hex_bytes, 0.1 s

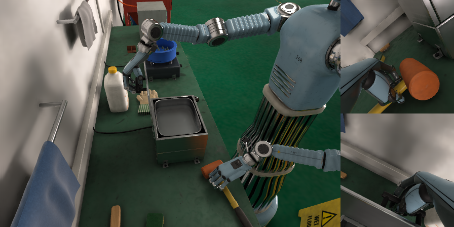R -134 518 724, 42 89 -17, -90 41 -14, 0, tips 16 82 124, 24 90 126, 7 90 126, -11 90 121, -27 92 106. L 226 857 494, 0 100 0, 95 0 31, 10, tips 17 -75 125, 26 -101 128, 6 -102 128, -11 -105 122, -27 -99 106. Camera 887, 0 67 74, 100 0 0

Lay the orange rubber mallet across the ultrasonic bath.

800800800800800800FFF8008008008008008008008008008008008008008008008007FA79182780781CFFF800800800800800800800800800800800800800800800
